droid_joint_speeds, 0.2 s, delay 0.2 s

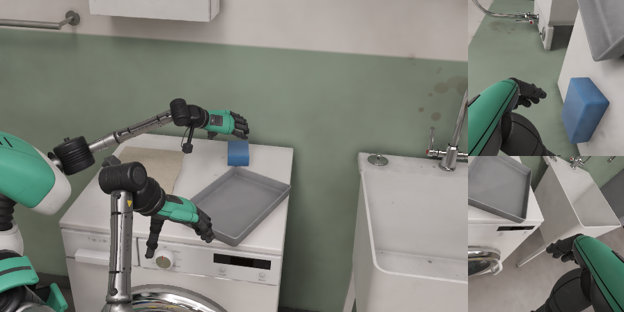R joints 141 78 -55 116 98 -111 39, 443 -319 162, 0 0 -100, 100 0 0, 96, tips 15 -12 123, 21 106 124, 4 106 125, -13 107 122, -28 104 102. L joints 124 10 -64 43 43 -58 -23, 883 122 92, 56 47 -68, -72 68 -13, 96, tips 15 9 124, 21 -103 125, 4 -103 125, -12 -104 122, -28 -102 103. Torso joints 33. Camera 83 -991 788, 52 70 -49, 81 -58 3

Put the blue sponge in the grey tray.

[-0.01, 0.01, 0.00, 0.00, 0.00, 0.01, -0.01, 0.00, 0.000, 0.000, 0.000, 0.000, 0.000, 0.000, 0.000, 0.000, 0.000, 0.000, 0.000, 0.000, 0.000, 0.000, 0.000, 0.01, -0.12, 0.01, -0.22, 0.00, 0.10, -0.06, 0.00, 0.000, 0.000, 0.000, 0.000, 0.000, 0.000, 0.000, 0.000, 0.000, 0.000, 0.000, 0.000, 0.000, 0.000, 0.000, 0.000]
